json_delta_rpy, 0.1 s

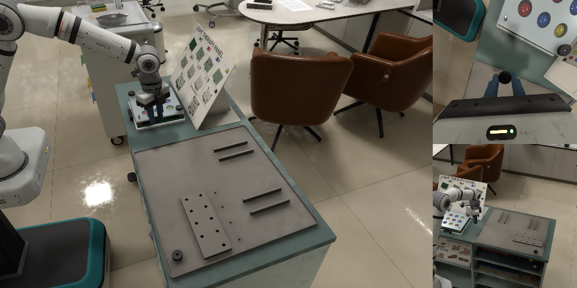R 611 -12 116, 0 -1 -100, 79 61 -1, 27. Base. Camera 612 -918 781, 18 73 -66, 97 -22 1

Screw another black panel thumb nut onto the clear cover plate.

{"arm": {"position": {"x": -12.5, "y": 18.6, "z": 0.3}, "rotation": {"roll": -0.3, "pitch": 0.0, "yaw": 8.9}, "grip": 0.00}}
